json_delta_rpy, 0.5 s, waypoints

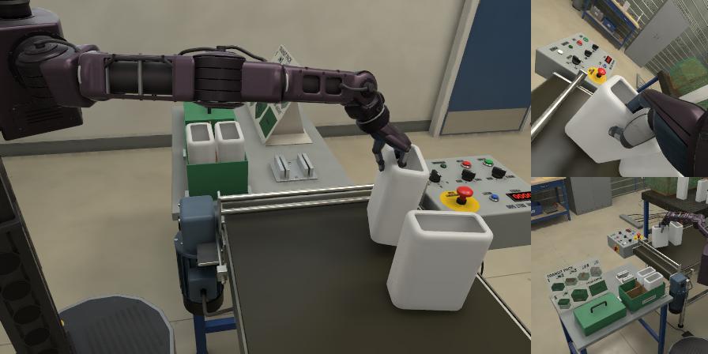R 618 -508 184, 0 0 -100, 80 -60 0, 0, tips 14 31 103, 18 41 105, 5 41 104, -10 40 102, -23 40 91. Base. Camera -29 -946 621, 50 68 -54, 82 -58 3

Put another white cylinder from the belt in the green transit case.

{"arm": {"position": {"x": -5.1, "y": 37.5, "z": 113.3}, "rotation": {"roll": 0.0, "pitch": 0.0, "yaw": 0.5}, "thumb": {"thumb_x": 2.9, "thumb_y": 27.7, "thumb_z": -14.2}, "index": {"index_x": -3.0, "index_y": -20.0, "index_z": -11.0}, "middle": {"middle_x": -0.6, "middle_y": -7.0, "middle_z": -4.0}, "ring": {"ring_x": 0.6, "ring_y": -4.0, "ring_z": -1.5}, "little": {"little_x": 0.9, "little_y": 0.1, "little_z": 0.1}}}
